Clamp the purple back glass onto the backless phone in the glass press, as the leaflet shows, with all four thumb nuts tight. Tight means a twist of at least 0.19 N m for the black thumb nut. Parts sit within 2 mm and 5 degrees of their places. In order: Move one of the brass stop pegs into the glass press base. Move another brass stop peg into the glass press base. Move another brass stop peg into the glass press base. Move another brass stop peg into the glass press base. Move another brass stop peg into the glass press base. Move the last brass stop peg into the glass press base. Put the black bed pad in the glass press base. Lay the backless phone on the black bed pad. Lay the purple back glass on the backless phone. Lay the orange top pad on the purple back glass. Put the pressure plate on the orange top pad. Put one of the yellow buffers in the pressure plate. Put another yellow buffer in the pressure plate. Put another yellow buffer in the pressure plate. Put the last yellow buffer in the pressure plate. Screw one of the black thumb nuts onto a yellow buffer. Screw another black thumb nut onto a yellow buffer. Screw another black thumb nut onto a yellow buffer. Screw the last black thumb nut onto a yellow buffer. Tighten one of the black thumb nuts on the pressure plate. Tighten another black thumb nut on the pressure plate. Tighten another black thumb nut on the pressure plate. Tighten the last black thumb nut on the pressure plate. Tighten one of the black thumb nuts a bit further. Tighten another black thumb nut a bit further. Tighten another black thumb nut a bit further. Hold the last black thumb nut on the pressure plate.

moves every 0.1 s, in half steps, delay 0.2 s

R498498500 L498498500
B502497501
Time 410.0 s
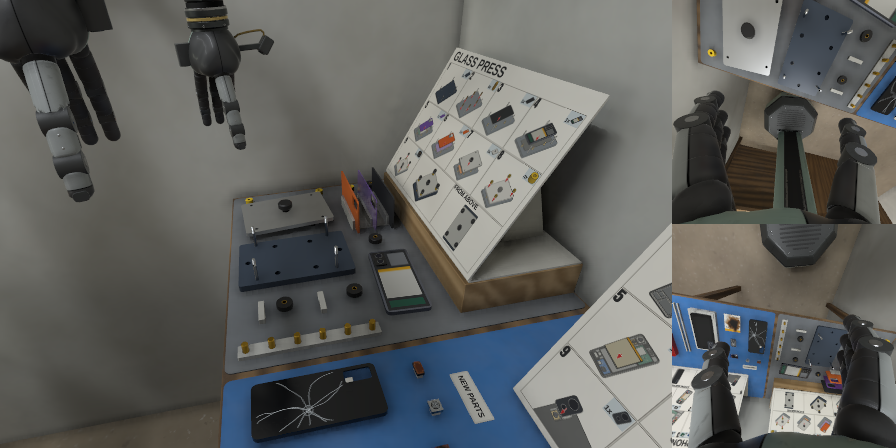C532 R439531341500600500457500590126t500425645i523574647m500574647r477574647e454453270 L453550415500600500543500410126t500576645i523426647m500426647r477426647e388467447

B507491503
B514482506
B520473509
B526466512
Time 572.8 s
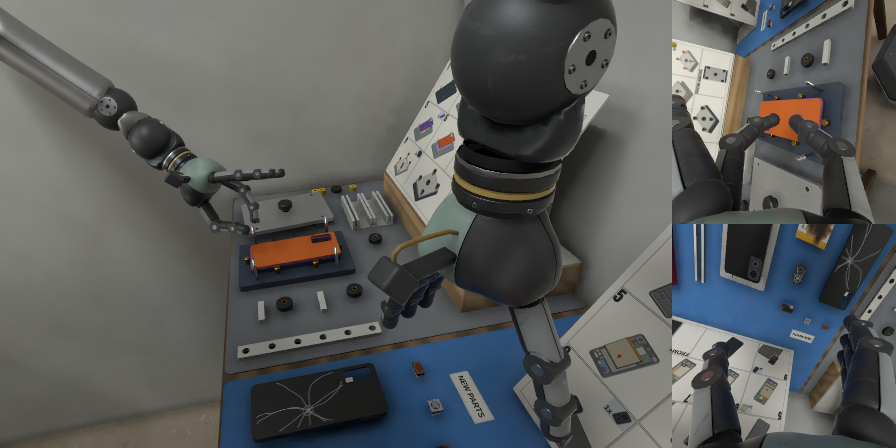C532 R525567308500600500443500582126t500425645i523574647m500574647r477574647e541464243 L458590405572558461432571482011t500515645i523398629m500486647r477398629e347497429

L580510520528494570500t500512500m500488500
L572510518525492563500t500509500m500491500
L564510514523492561500e711488518
L561510511520494558500e717482493
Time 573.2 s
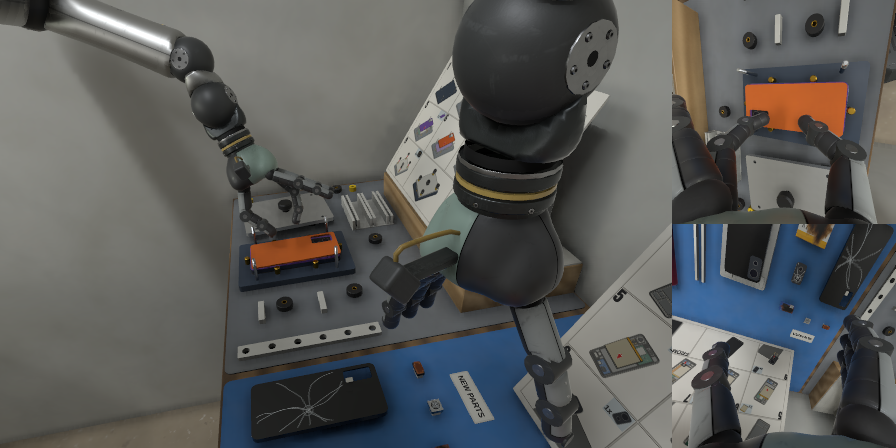C532 R526567308500600500443500582126t500425645i523574647m500574647r477574647e541464243 L473594409537590476407535488036t500527645i523397629m500474647r477398629e374500440

L561510511518494555500e713482465
L559512513517494555500
L549512509515496544500
L530516503510498529500e613494441
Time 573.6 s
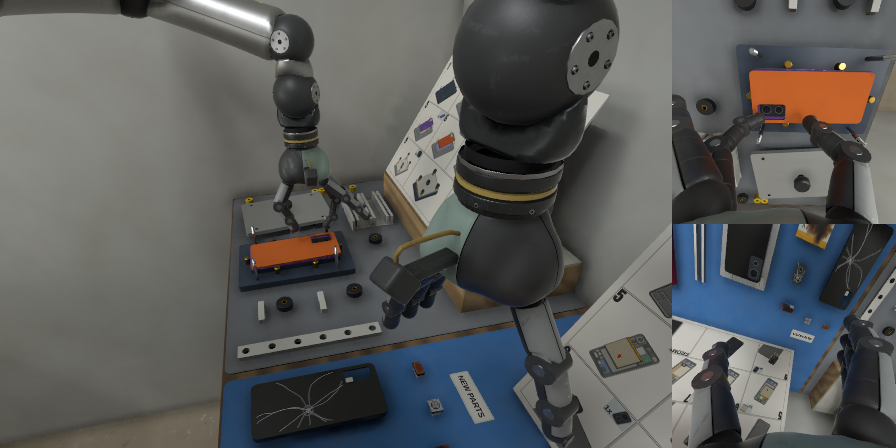C532 R525567308500600500443500582126t500425645i523574647m500574647r477574647e541463243 L486597413498600491401496485043t500531645i523397629m500470647r477398629e417497439

L512512503505498515500e566490461
hold
L498498500502500500500
hold
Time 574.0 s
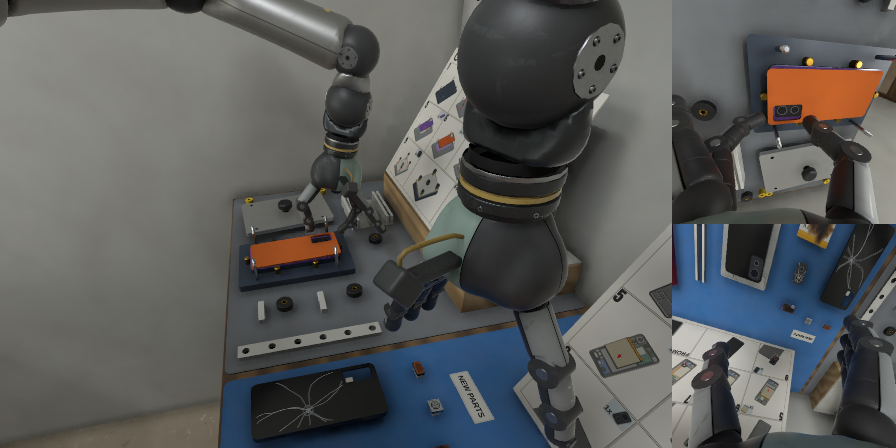C532 R526567308500600500443500582126t500425645i523574647m500574647r477574647e541464243 L492600414479598496404478482043t500531645i523397629m500470647r477398629e442496428

hold
L500506502
L497514503e507506495
L497516503e510498492
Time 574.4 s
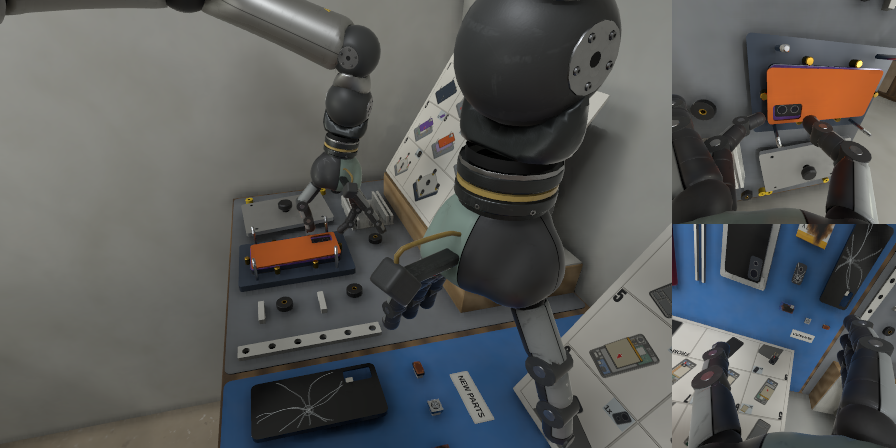C532 R526567308500600500443500582126t500425645i523574647m500574647r477574647e541464243 L491600414479598497404478482043t500531645i523397629m500470647r477398629e443495427

L498512502e508494492
L496508499
L492504498
L493498496
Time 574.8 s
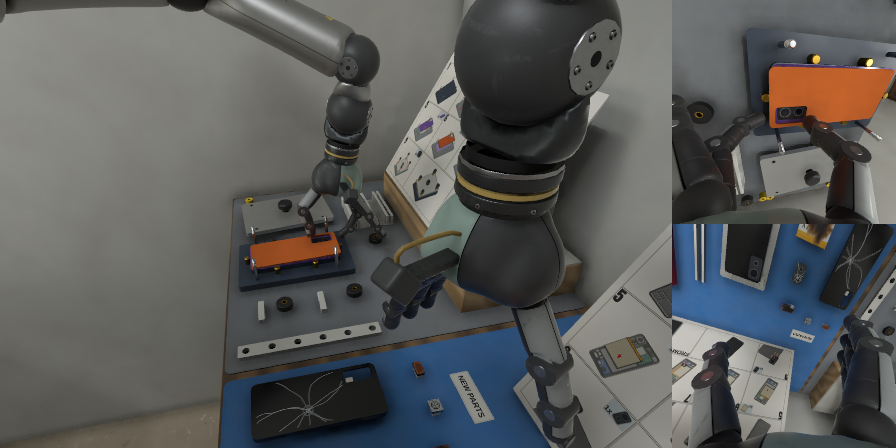C532 R525567308500600500443500582126t500425645i523574647m500574647r477574647e541463243 L491603415478598497404478482043t500531645i523397629m500470647r477398629e444495426

L495498495
L495498493
L493500492
hold
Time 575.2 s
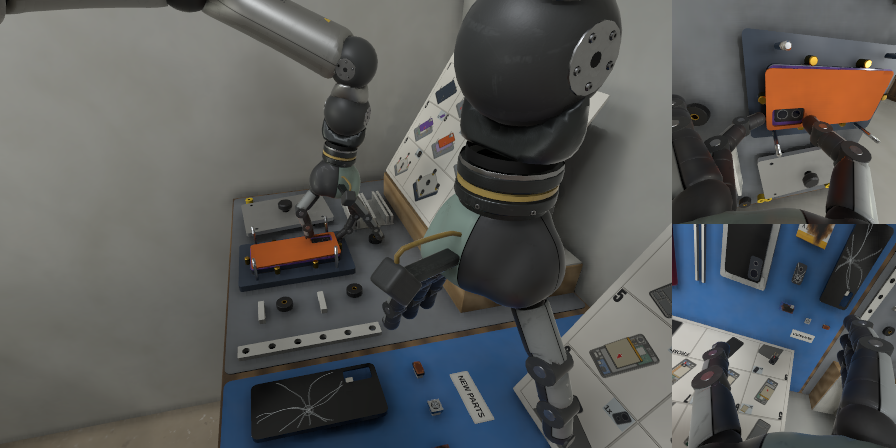C532 R525567308500600500443500582126t500425645i523574647m500574647r477574647e541463243 L490604414479598497404478482043t500531645i523397629m500470647r477398629e443495426

L497500497
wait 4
L496500499
L496500501
hold
hold
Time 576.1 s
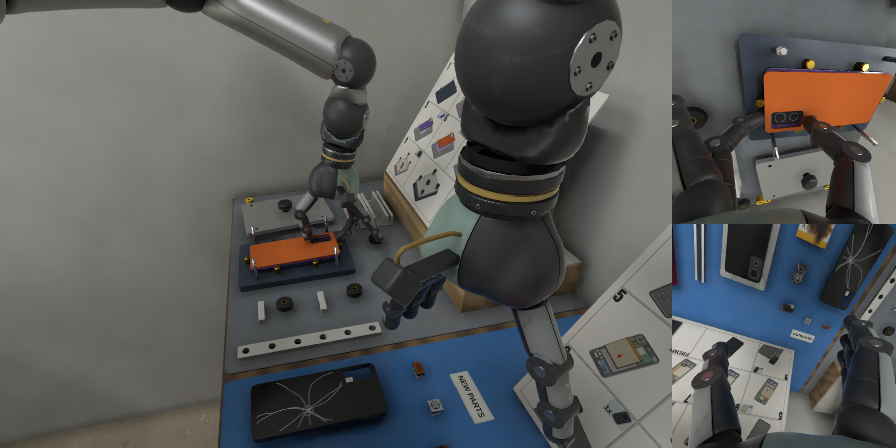C532 R526567308500600500443500582126t500425645i523574647m500574647r477574647e541463243 L490604413479598497404478482044t500531645i523397629m500470647r477398629e443495427

hold
L500492500
L503488505498500498500
L508488520501500488500
L508490537503500476500
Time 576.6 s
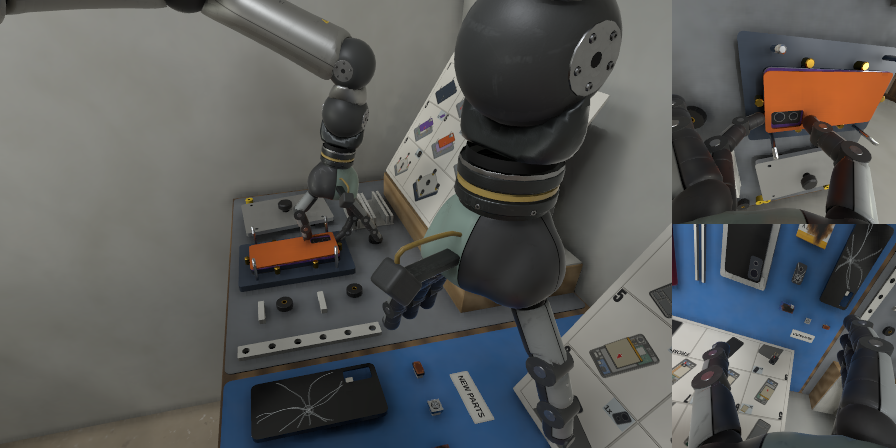C532 R526567308500600500443500582126t500425645i523574647m500574647r477574647e541463243 L490604414479598497404478482044t500531645i523397629m500470647r477398629e443495427

L507494543504500472500
L504500538504498474500
L502508521503498484500
L501516506501500494500
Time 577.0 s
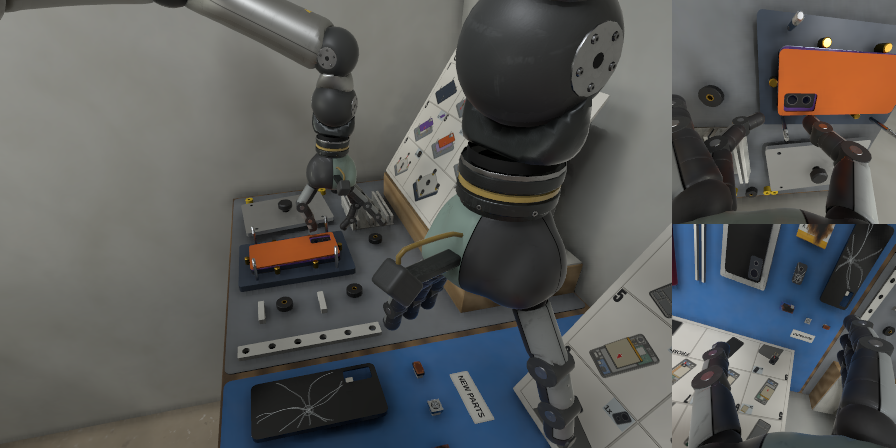C532 R526567308500600500443500582126t500425645i523574647m500574647r477574647e541464243 L492602420493600498402492482044t500531645i523397629m500470647r477398629e434494432

L500516500
L499510496
L497504493
L498500491
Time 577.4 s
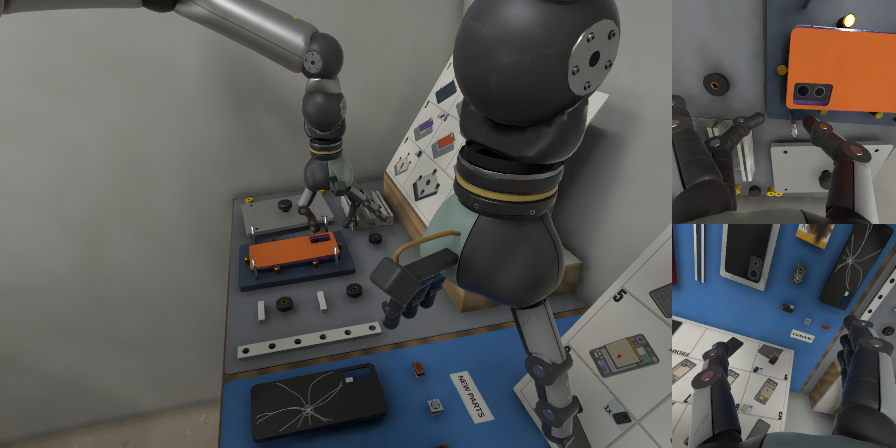C532 R526567308500600500443500582126t500425645i523574647m500574647r477574647e541464243 L493605423500600499402499482044t500531645i523397629m500470647r477398629e430495434

L499498494
L499498494
L499500494
L499500494
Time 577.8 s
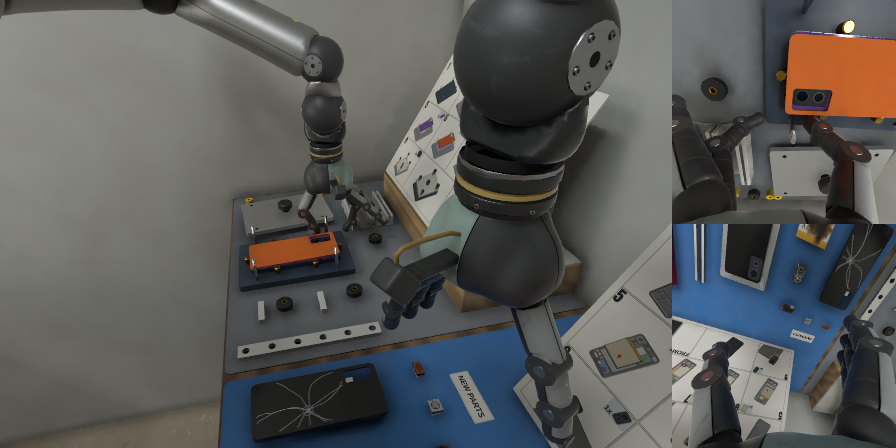C532 R525567308500600500443500582126t500425645i523574647m500574647r477574647e541463243 L493606422500600499402500481044t500531645i523397629m500470647r477398629e430496434

hold
hold
hold
L498496502
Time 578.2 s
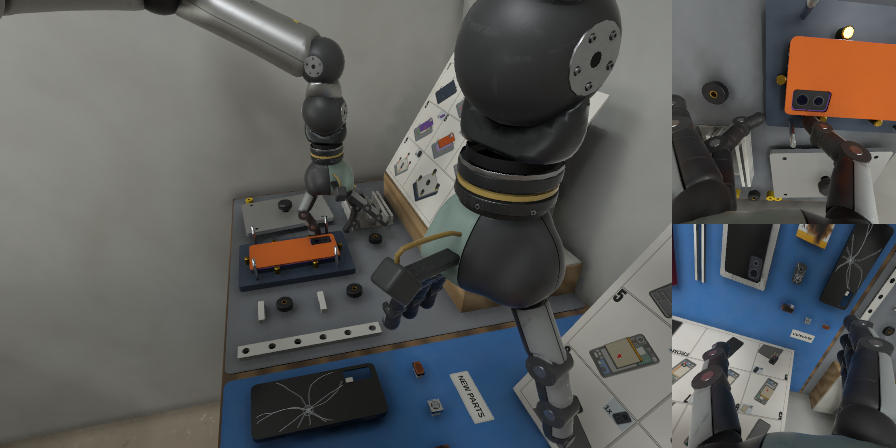C532 R525567308500600500443500582126t500425645i523574647m500574647r477574647e541463243 L493606421500600499402500482044t500531645i523397629m500470647r477398629e431496434

L497492505
L498482508
Re502502502 L498472508e500480500
L497470503
L496470501500504500500
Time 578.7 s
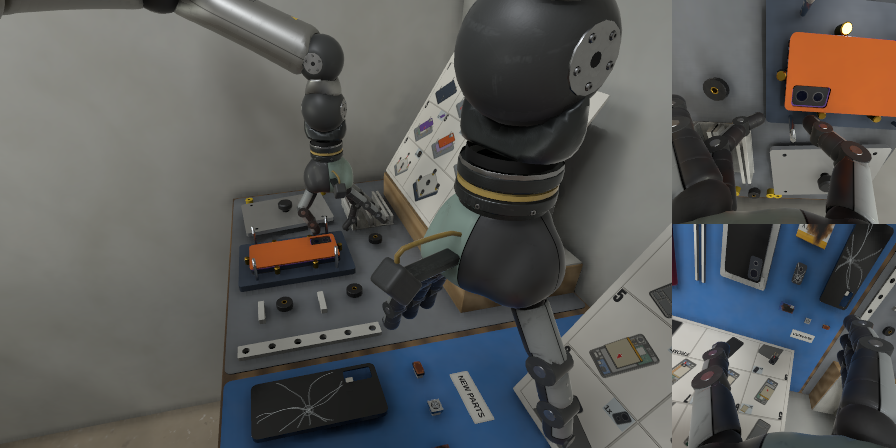C532 R526567308500600500443500582126t500425645i523574647m500574647r477574647e541463243 L493604422500600499402500482044t500531645i523397629m500470647r477398629e430495434

L488470508500516500500
L479470520500532500500
L462478535500558500500
L449490544500578500500e460476514
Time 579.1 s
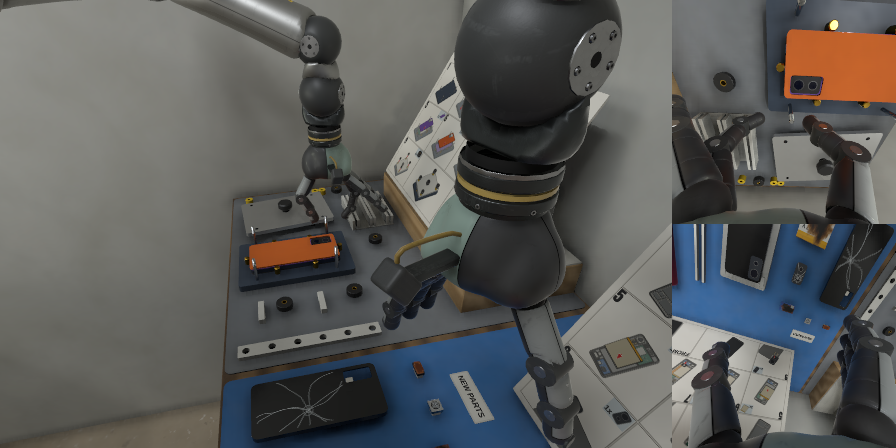C532 R526567308500600500443500582126t500425645i523574647m500574647r477574647e541464243 L492598424500600499401500487044t500531645i523397629m500470647r477398629e428491435

L444498547500586500500e461476512
L444500551500588500500e459484511
L446500548500586500500e454500512
L444502547500588500500e452504512
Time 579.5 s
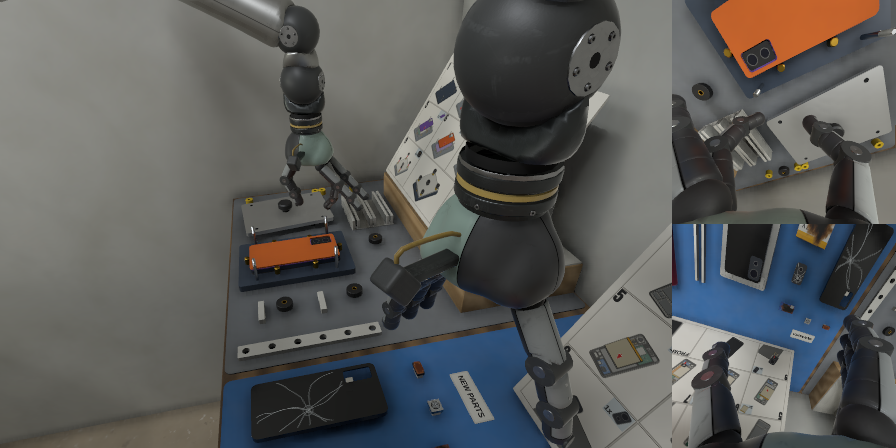C532 R525567308500600500443500582126t500425645i523574647m500574647r477574647e541464243 L483595433500600500408500539044t500531645i523397629m500470647r477398629e419485438

L447504546500590500500e453512510
L451508544502584498500
L467514528502552500500
L488512510500520500500
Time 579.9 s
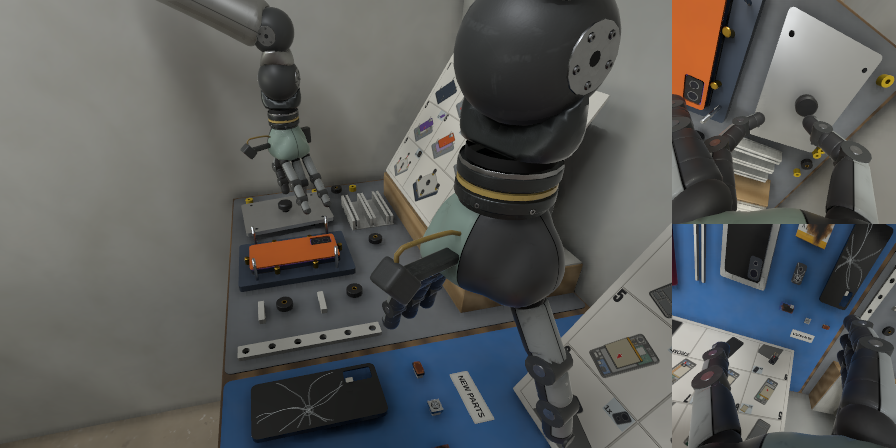C532 R525567308500600500443500582126t500425645i523574647m500574647r477574647e541464243 L471596443500600499451500587044t500531645i523397629m500470647r477398629e408485441

L498508500e506514499
hold
L498500498
hold
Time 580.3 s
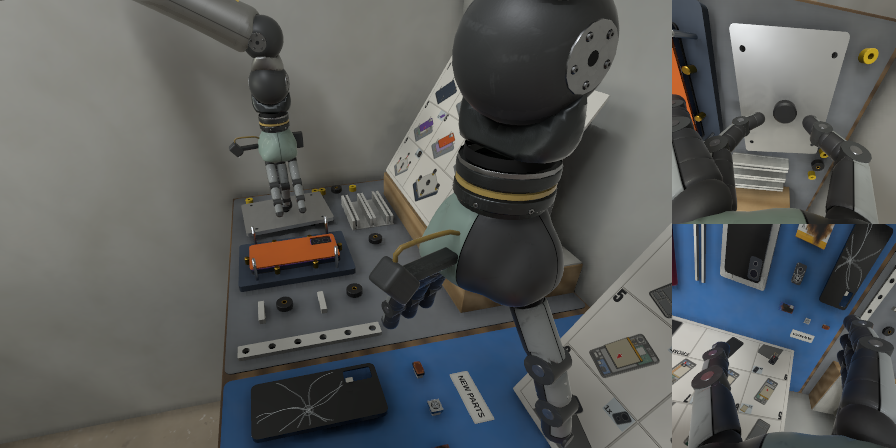C532 R525567308500600500443500582126t500425645i523574647m500574647r477574647e541464243 L467599447500600500474500596044t500531645i523397629m500470647r477398629e404487442

L498500498
L498506500502498500500
L498514500
L498520498
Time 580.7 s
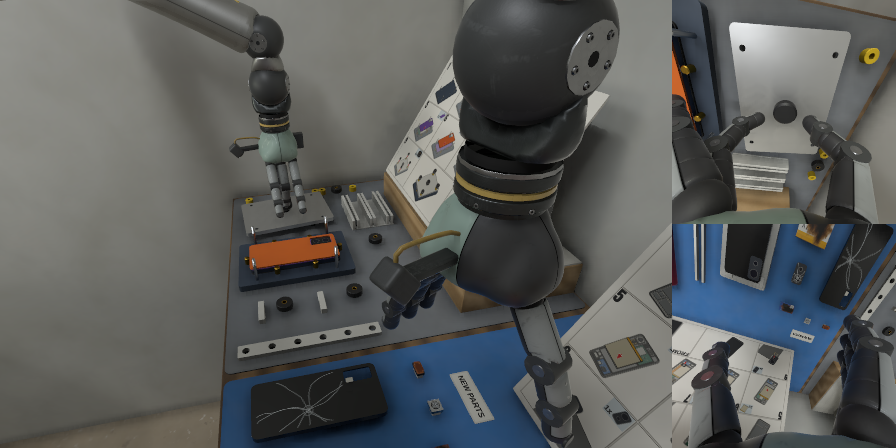C532 R525567308500600500443500582126t500425645i523574647m500574647r477574647e541464243 L467599447500600500473500596044t500531645i523397629m500470647r477398629e404488442

L498520498t500498500m500502500
L498512498t500499500
L498504498t500492498i500502502m500512497r500501501
Lt500499500i500499500m500502500r500500499
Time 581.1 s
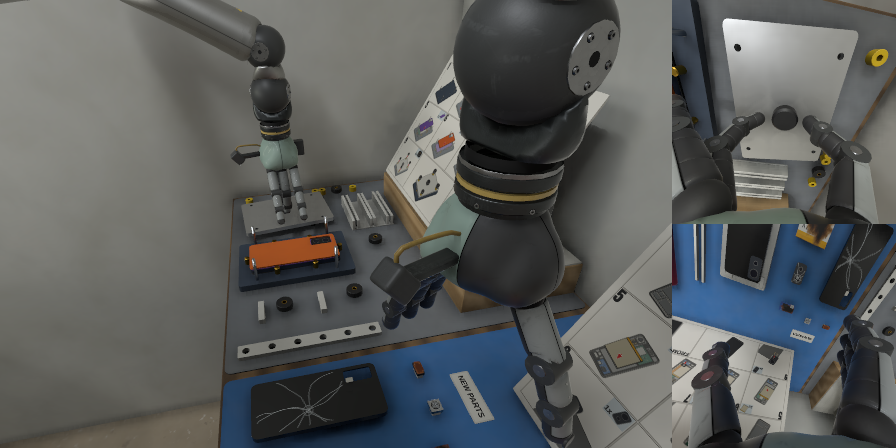C532 R525567308500600500443500582126t500425645i523574647m500574647r477574647e541464243 L467603447500600500472500596043t500531645i523397629m500470647r477398629e405490442

Lt500497499i500501500m500505499
Lt500489498i500502502m500514496r500502501
Lt500498501i500500499m500502501r500498498
Lt500500501m500499501
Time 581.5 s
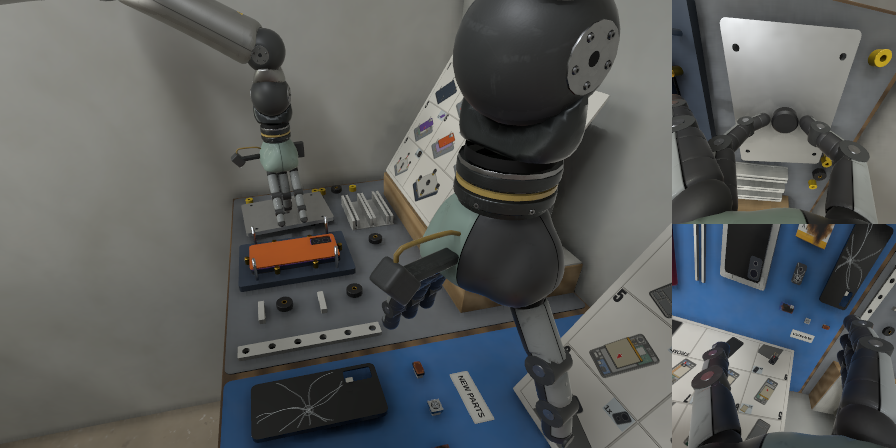C532 R525567308500600500443500582126t500425645i523574647m500574647r477574647e541464243 L467604447500600500473500596034t500528644i523398630m500476646r477400631e405490441

L498498500t500493498i500498498m500512497r500496497
Lt500482493i500501501m500528488r500500499
Lt500475489i500504503m500536481r500504503
Li500506504r500506505
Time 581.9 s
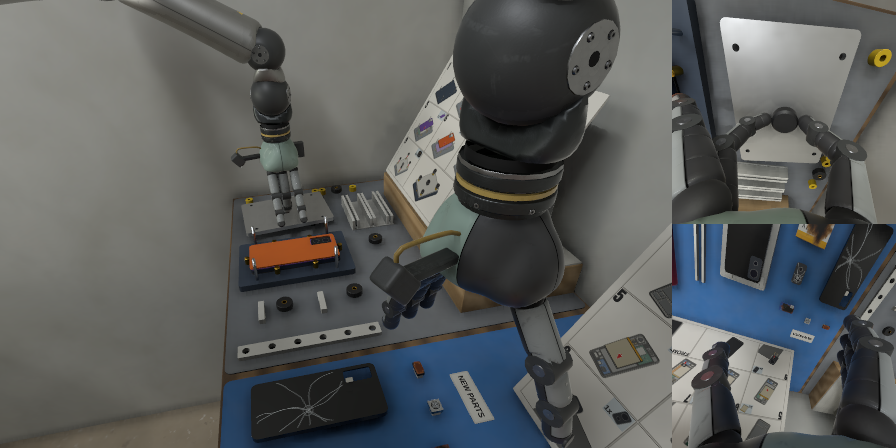C532 R525567308500600500443500582126t500425645i523574647m500574647r477574647e541464243 L467604447500600500473500596029t500526645i523401633m500478646r477401633e405490442

Lt500475490i500506505m500536481r500506505
Li500507504r500507505
Lt500478492i500507504m500533484r500506504
L500494498t500484495i500507504m500525490r500506504
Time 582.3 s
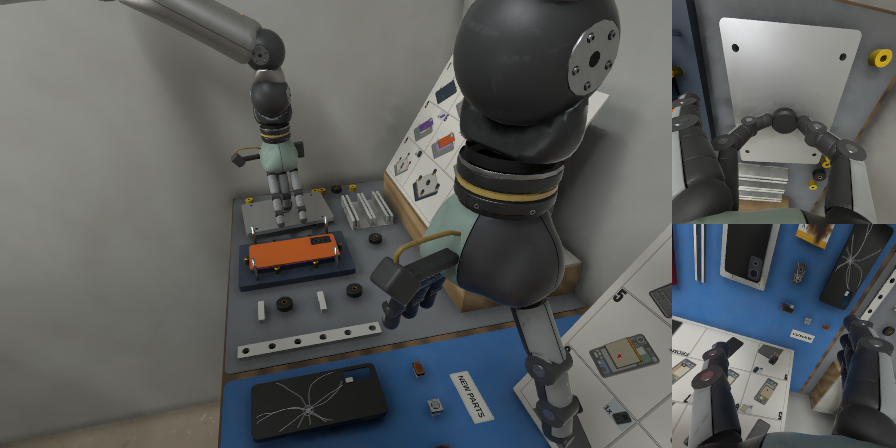C532 R525567308500600500443500582126t500425645i523574647m500574647r477574647e541464243 L467604447500600500473500596025t500523644i523406636m500480645r477404635e405490442

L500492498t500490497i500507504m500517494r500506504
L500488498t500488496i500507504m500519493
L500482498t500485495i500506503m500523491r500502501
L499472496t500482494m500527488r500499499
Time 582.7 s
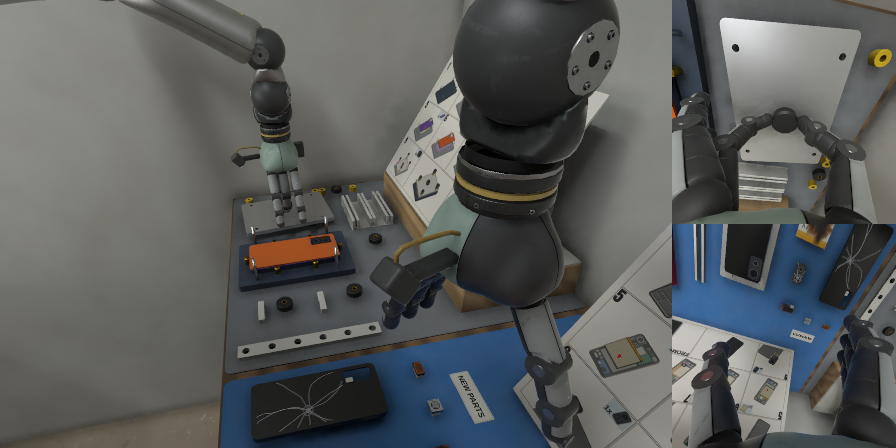C532 R525567308500600500443500582126t500425645i523574647m500574647r477574647e541464243 L467604447500600500473500596026t500524644i523415642m500480646r477412641e405490442

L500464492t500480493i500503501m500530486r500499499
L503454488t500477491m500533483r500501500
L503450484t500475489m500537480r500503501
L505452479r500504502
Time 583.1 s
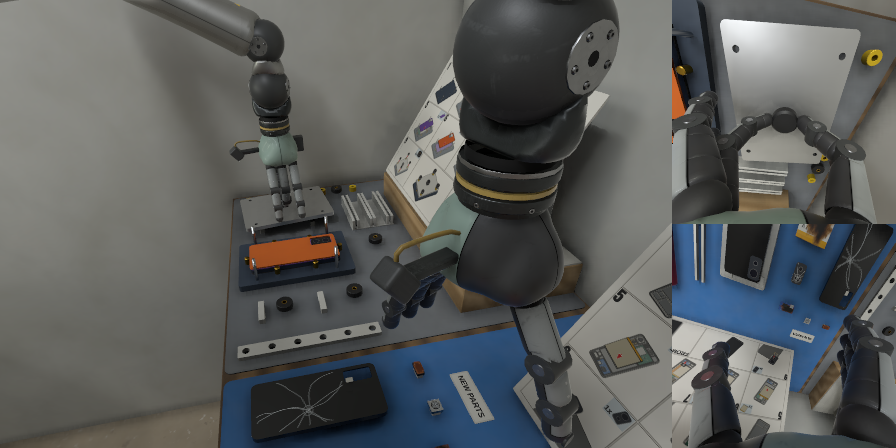C532 R525567308500600500443500582126t500425645i523574647m500574647r477574647e541464243 L467599447500600500472500596026t500524644i523421645m500480646r477414642e404488442

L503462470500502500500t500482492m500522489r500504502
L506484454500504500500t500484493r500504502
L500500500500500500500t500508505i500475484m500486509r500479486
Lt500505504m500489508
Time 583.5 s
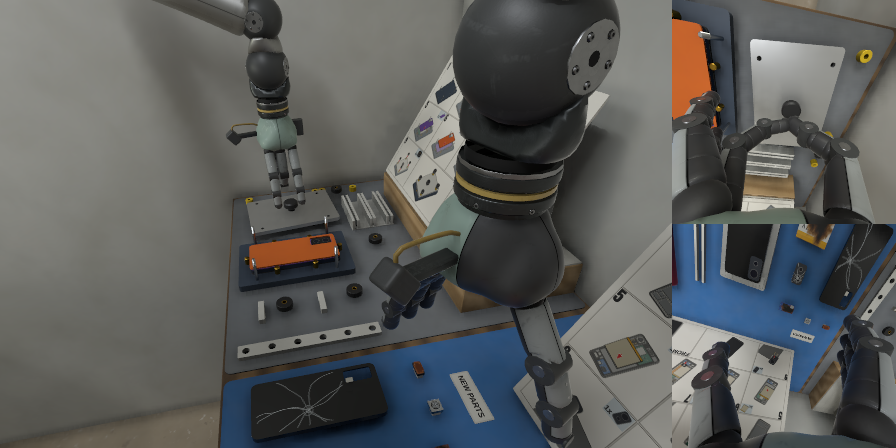C532 R525567308500600500443500582126t500425645i523574647m500574647r477574647e541464243 L468591443500600501473499596000t500512640i523422645m500500637r477418643e402484442

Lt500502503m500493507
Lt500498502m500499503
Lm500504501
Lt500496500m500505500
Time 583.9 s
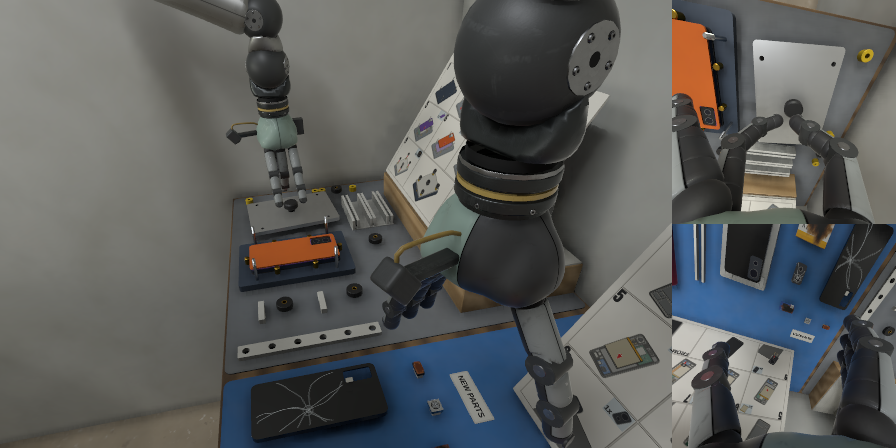C532 R525567308500600500443500582126t500425645i523574647m500574647r477574647e541464243 L468590443500600500473500596007t500516644i523400631m500491646r477400631e402485442

L498498500t500498500m500498500
L500510508t500502500m500493500
L506524518t500507500m500488500
L508530520t500510500m500487500
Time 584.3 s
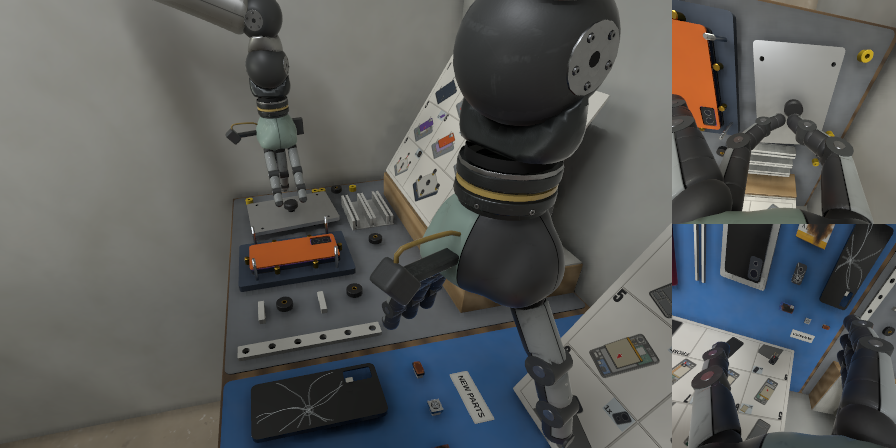C532 R525567308500600500443500582126t500425645i523574647m500574647r477574647e541464243 L468590443500600501473500596001t500513645i523397629m500494647r477398629e402485442

L508528518t500512500m500487500
L506522511t500513500m500487500
L501516504500500500500t500512500m500489500
L496510499t500508500
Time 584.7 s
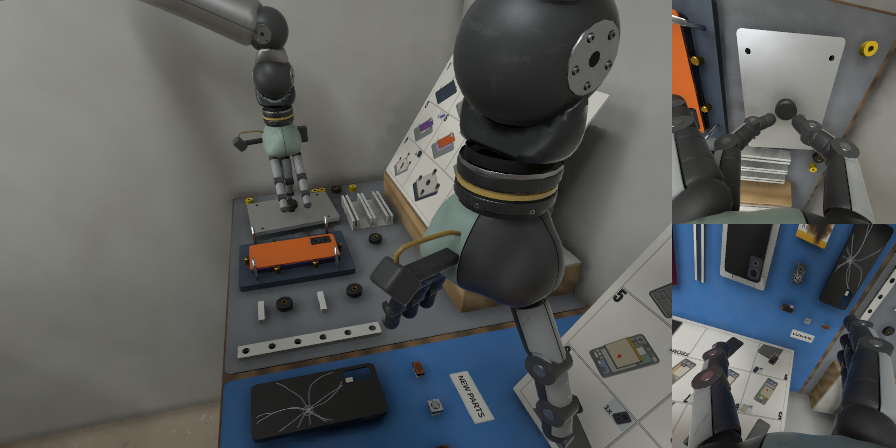C532 R525567308500600500443500582126t500425645i523574647m500574647r477574647e541464243 L470596447500600500473500596021t500520645i523397629m500481647r477398629e405488441

hold
hold
hold
hold
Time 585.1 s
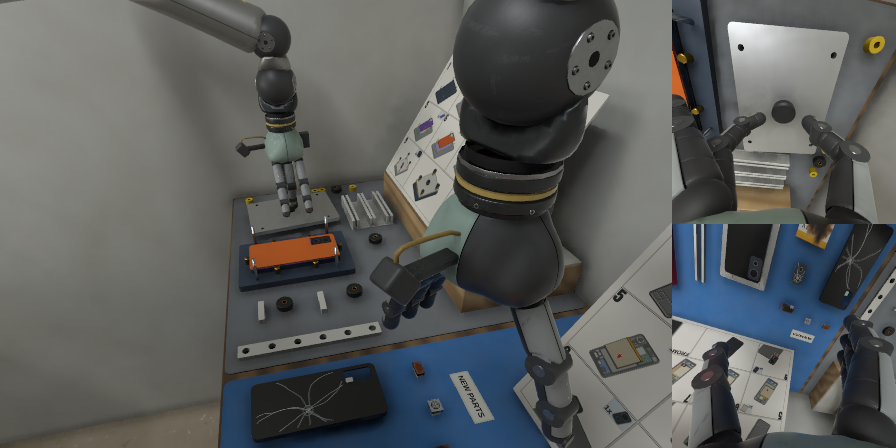C532 R525567308500600500443500582126t500425645i523574647m500574647r477574647e541464243 L470599448500600500473500596042t500531645i523397629m500471647r477398629e406489441

hold
L500498498
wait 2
L499508496
L497518495
L498520498
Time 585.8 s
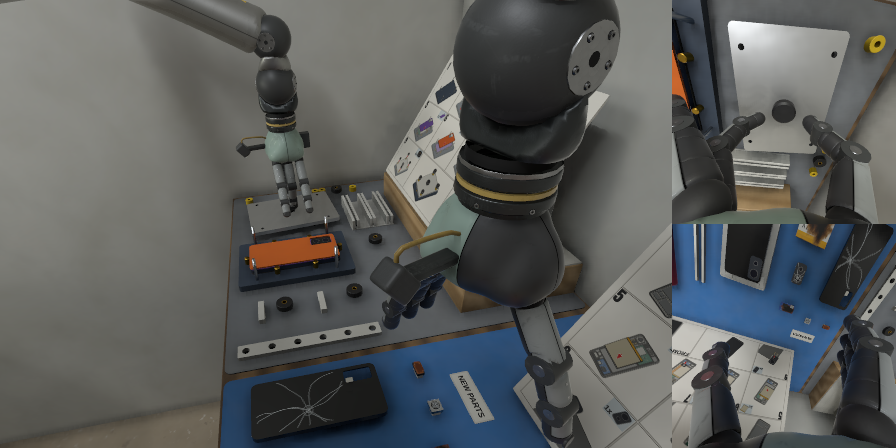C532 R525567308500600500443500582126t500425645i523574647m500574647r477574647e541464243 L470599448500600500473500596043t500531645i523397629m500470647r477398629e407489441

L500518498t500498500m500502500
L500512498t500496499m500505499
L498506498t500487496i500502502m500519494r500503503
Lt500497500i500500499m500502500r500500499
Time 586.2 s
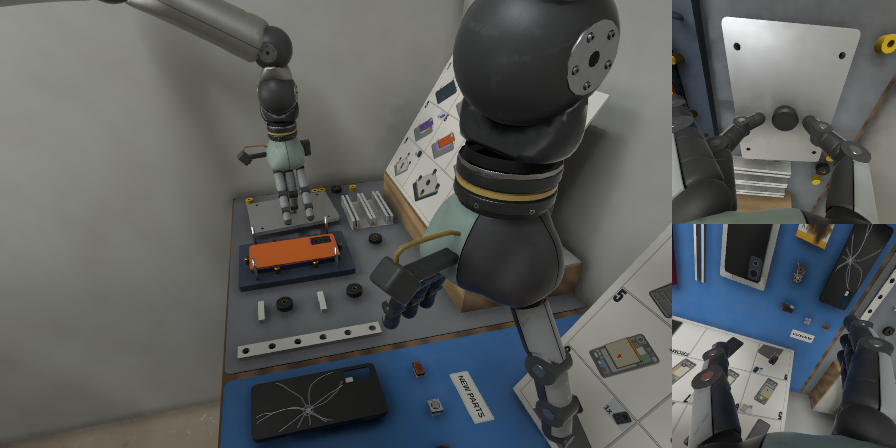C532 R525567308500600500443500582126t500425645i523574647m500574647r477574647e541464243 L470604447500600500473500596042t500531645i523397629m500471647r477398629e408491441

Lt500492498i500501501m500511497r500502501
L498498498t500498500i500500499m500503500r500499499
Lt500485495i500501501m500522492r500503502
Lt500475490i500503503m500535482r500504504
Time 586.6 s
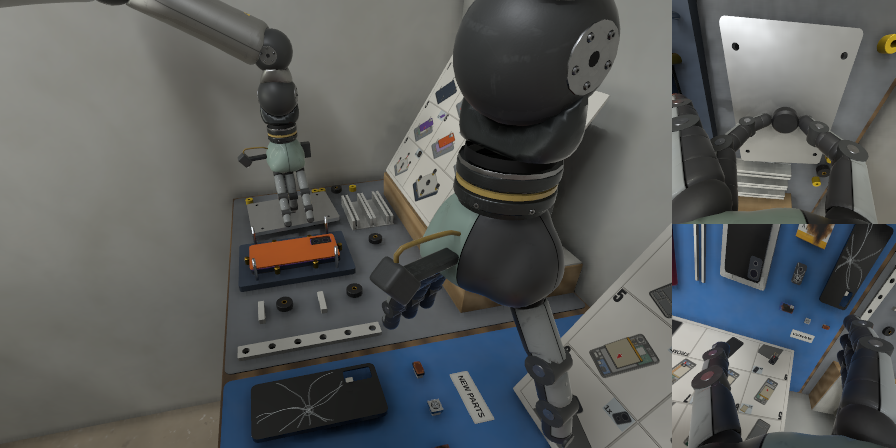C532 R525567308500600500443500582126t500425645i523574647m500574647r477574647e541464243 L470604447500600500473500596029t500525644i523400631m500479645r477400631e408492441

Lt500471487i500506505m500539478r500506505
Lt500470487i500507505m500539478r500506505
Li500507505r500506505
Lm500540477r500507505
Li500506504r500507504
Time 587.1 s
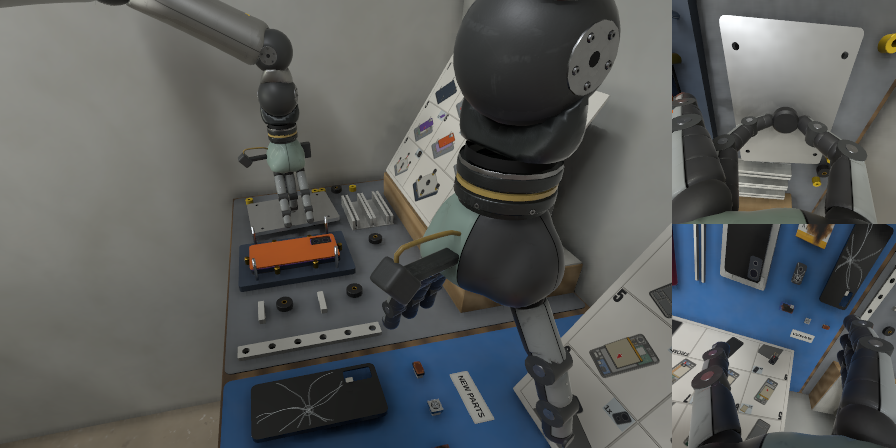C532 R525567308500600500443500582126t500425645i523574647m500574647r477574647e541464243 L471604447500600500473500596025t500524644i523405636m500481645r477404635e408492441

hold
L498494498t500473489i500506503m500537480r500506504
L498492498t500479492i500505503m500530486r500507504
L498488498t500485496i500505503m500522492r500507504
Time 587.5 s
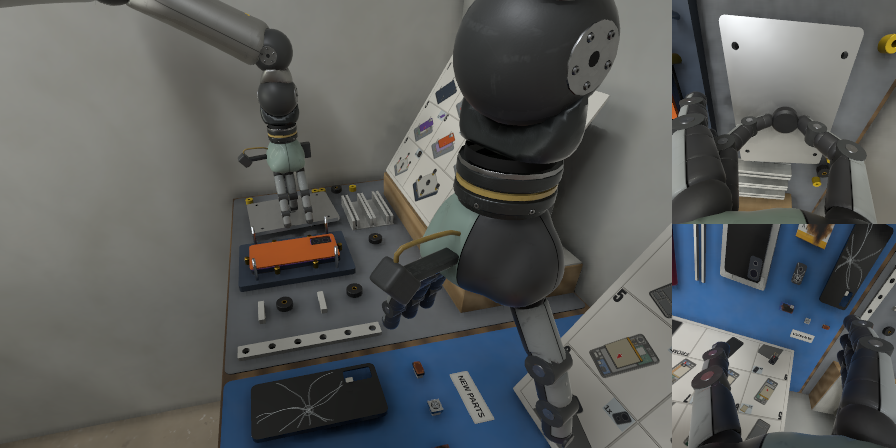C532 R525567308500600500443500582126t500425645i523574647m500574647r477574647e541464243 L470604447500600500473500596025t500523644i523412640m500481645r477412640e408492441

L498484498t500483494i500505502m500525489r500504502
L500486498t500480493i500502501m500530486r500503501e506488501
Lt500477490m500535482
L500490498t500474489i500502500m500538479r500502501
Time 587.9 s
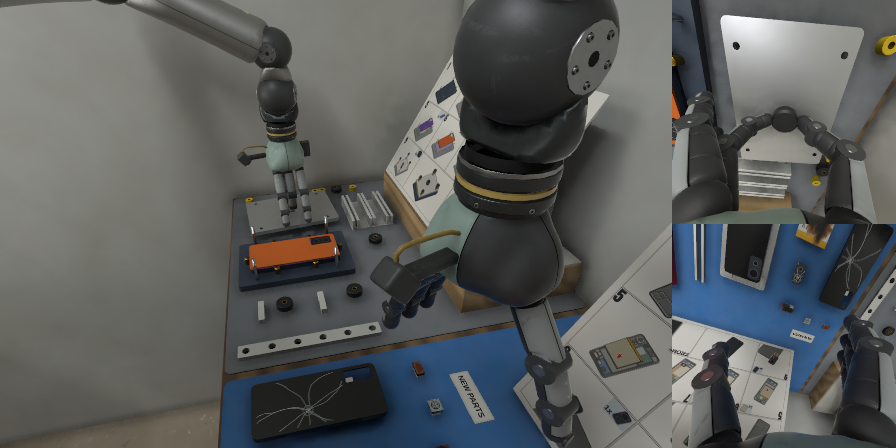C532 R525567308500600500443500582126t500425645i523574647m500574647r477574647e541464243 L470603447500600500473500596026t500523644i523418644m500480646r477419644e407491441

Lt500471486i500501500m500541475r500502501
Li500502500
L498488498i500502501
L499482496t500472487
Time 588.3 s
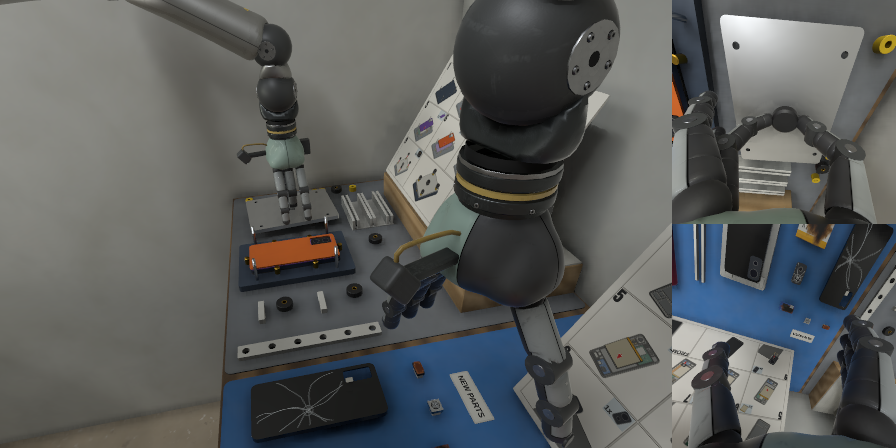C532 R525567308500600500443500582126t500425645i523574647m500574647r477574647e541464243 L470602447500600500473500596025t500523644i523420644m500481646r477421645e408490441

L501470494
L500460490
L501454488
L502454484
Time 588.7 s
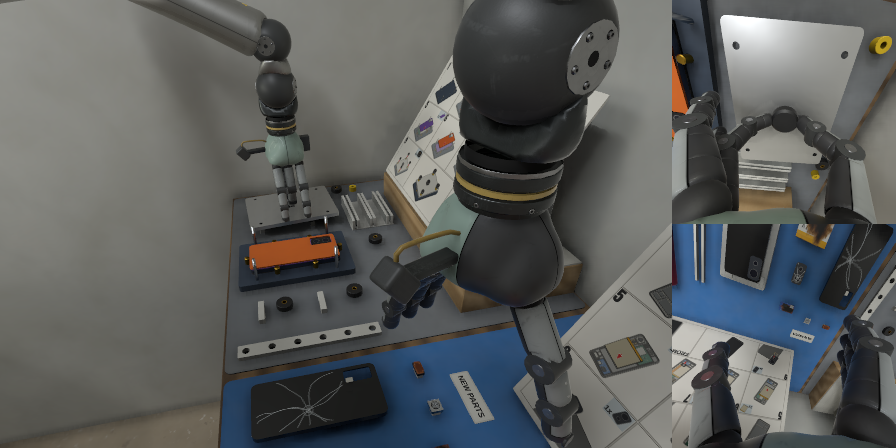C532 R525567308500600500443500582126t500425645i523574647m500574647r477574647e541464243 L471599447500600500473500596024t500523644i523422645m500480646r477422645e407489441

L501460476500502500500
L504468462
L505482448500504500500
L506494438500506500500
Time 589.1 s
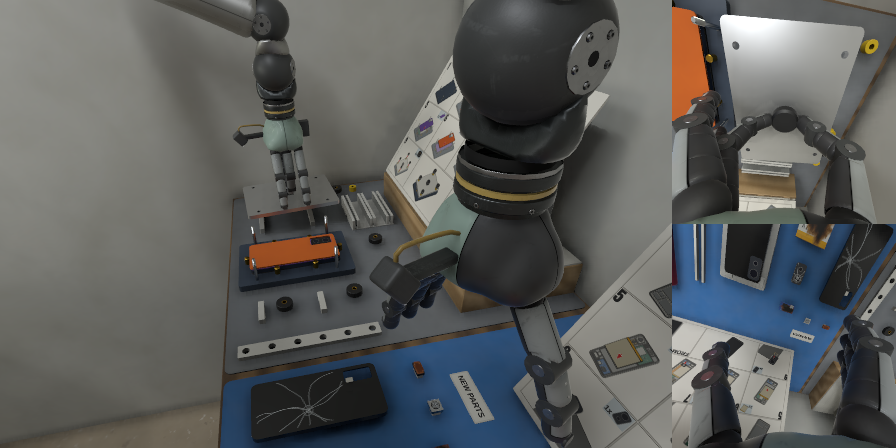C532 R525567308500600500443500582126t500425645i523574647m500574647r477574647e541464243 L471591443500600500474500596024t500523644i523423645m500480646r477422645e405485441

L504500435500506500500
L504500435500506500500e528498494
L504496435500506500500e528494494
L506494434500506500500e532498493
